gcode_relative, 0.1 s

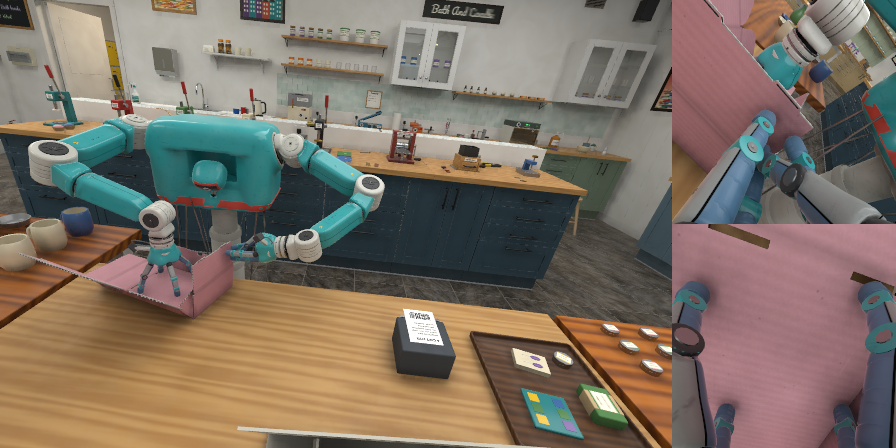R 381 -37 813, 0 0 -100, -71 71 0, 126, tips 0 -73 123, 73 0 123, 0 72 123, -72 0 123. L 385 169 945, -9 -97 -21, -2 -21 98, 0, tips 0 -19 114, 18 0 131, 0 -25 132, -10 0 128. Base. Camera 1126 427 1387, -91 2 -41, -2 100 9

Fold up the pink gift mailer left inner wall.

T2 G91 G1 X0.8 Y-4.2 Z1.4 A0.0 B0.0 C0.0 S0.1
T2 M100 (index) 2.2 0.0 0.1
T2 M100 (middle) 0.0 -1.0 -0.2
T2 M100 (ring) -1.7 0.0 0.9
